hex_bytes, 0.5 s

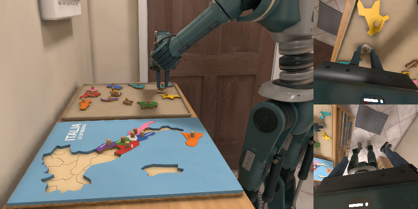R 381 -10 1339, 0 100 0, 81 0 59, 110. L 26 331 1263, 0 100 0, -93 0 -36, 27. Base. Camera 375, 0 32 95, 100 0 0

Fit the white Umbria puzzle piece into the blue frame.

8008008008008008000008017FD87B800800800C01800800800
